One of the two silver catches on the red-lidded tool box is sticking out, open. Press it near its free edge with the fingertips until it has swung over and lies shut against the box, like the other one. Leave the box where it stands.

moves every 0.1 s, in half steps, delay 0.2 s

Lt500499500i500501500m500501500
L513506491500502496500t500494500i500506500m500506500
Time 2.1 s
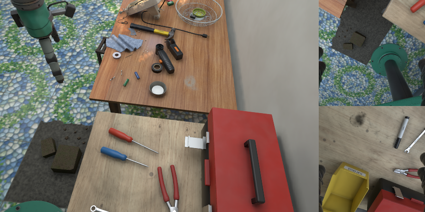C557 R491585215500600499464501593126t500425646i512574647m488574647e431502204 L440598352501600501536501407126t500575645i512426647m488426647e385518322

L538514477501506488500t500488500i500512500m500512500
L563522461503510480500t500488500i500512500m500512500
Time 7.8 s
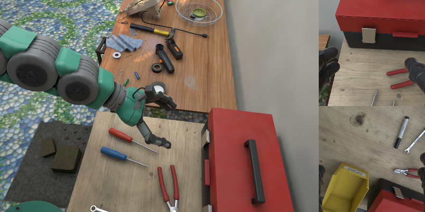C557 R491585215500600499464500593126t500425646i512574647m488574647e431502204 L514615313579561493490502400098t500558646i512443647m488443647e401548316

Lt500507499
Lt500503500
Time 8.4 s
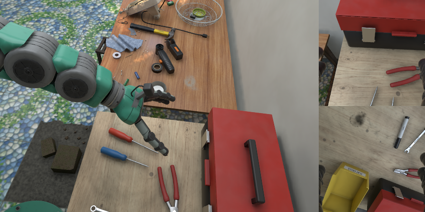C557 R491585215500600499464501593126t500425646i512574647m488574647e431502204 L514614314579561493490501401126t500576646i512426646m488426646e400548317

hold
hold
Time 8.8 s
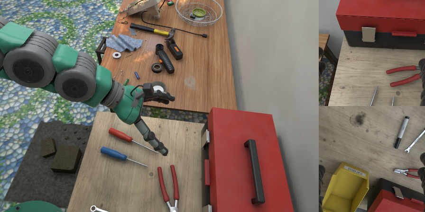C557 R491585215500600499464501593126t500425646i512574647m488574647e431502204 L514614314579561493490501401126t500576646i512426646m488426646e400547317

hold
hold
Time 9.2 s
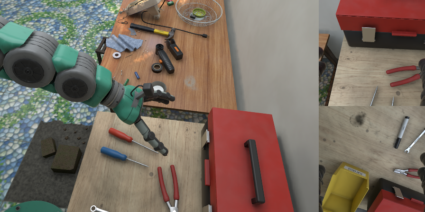C557 R491585215500600499464501593126t500425646i512574647m488574647e431502204 L514614314579561493490501401126t500576646i512426646m488426646e400547317

done
